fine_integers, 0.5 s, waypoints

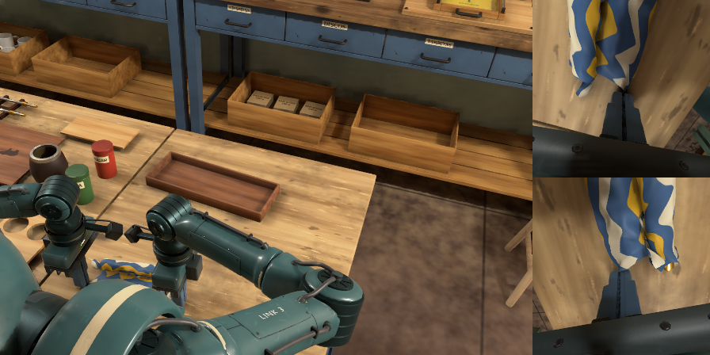R 393 -86 12, 0 0 -100, 99 13 0, 2. L 366 111 12, 0 0 -100, -99 -12 0, 2. Base. Camera -148 -415 816, 74 23 -63, 33 -94 4
39275,-8576,1204,20703,23583,-43,159,36645,11140,1201,-23513,20805,-20,168,0,0,0

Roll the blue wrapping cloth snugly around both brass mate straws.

39365,-8624,1731,20711,23607,98,0,36890,11134,1731,-23609,20716,-1,0,23,12,3
